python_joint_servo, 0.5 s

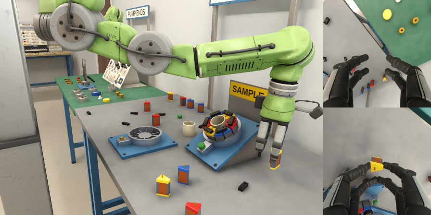R joints 35 -10 69 39 137 127 -108, 440 -432 970, -3 6 -100, -88 -48 -1, 22, tips 18 -19 146, 18 19 146, -18 5 142, -18 -5 142. L joints 45 -20 83 52 125 152 -55, 390 460 1081, 10 -9 -99, 64 77 0, 39, tips 18 28 147, 18 -28 146, -18 -28 146, -18 27 146. Torso joints 848. Base. Camera -62 -785 1263, 46 83 -31, 88 -48 -1
right.servo_j([0.602, -0.169, 1.207, 0.679, 2.393, 2.215, -1.882])
right.gripper.move(0.022)
right.move_thumb(0.018, -0.019, 0.146)
right.move_index(0.018, 0.019, 0.146)
right.move_middle(-0.018, 0.005, 0.142)
right.move_ring(-0.018, -0.005, 0.142)
left.servo_j([0.792, -0.346, 1.454, 0.904, 2.180, 2.658, -0.967])
left.gripper.move(0.039)
left.move_thumb(0.018, 0.028, 0.147)
left.move_index(0.018, -0.028, 0.146)
left.move_middle(-0.018, -0.028, 0.146)
left.move_ring(-0.018, 0.027, 0.146)
torso.move(0.848)
base.move(0.000, 0.000, 0.000)

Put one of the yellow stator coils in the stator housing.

right.servo_j([0.495, -0.292, 1.565, 0.651, 2.125, 2.614, -1.847])
right.gripper.move(0.007)
right.move_thumb(0.018, -0.004, 0.141)
right.move_index(0.018, -0.003, 0.137)
right.move_middle(-0.018, -0.002, 0.138)
right.move_ring(-0.018, 0.002, 0.138)
left.servo_j([0.793, -0.345, 1.453, 0.904, 2.181, 2.657, -0.968])
left.gripper.move(0.040)
left.move_thumb(0.018, 0.028, 0.146)
left.move_index(0.018, -0.028, 0.147)
left.move_middle(-0.018, -0.028, 0.147)
left.move_ring(-0.018, 0.028, 0.147)
